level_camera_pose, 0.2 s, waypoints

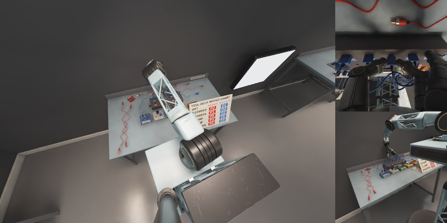R -31 942 827, 20 85 -48, 96 -7 27, 21, tips 0 -22 176, 30 96 175, 0 23 178, -30 108 170. Camera 1890, 0 85 53, 100 0 0
R492735457520585452596493527021t500500500i500500500m500500500r500500500

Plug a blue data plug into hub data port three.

R493736456520585452596493527006t500505498i500502500m500492497r500498501
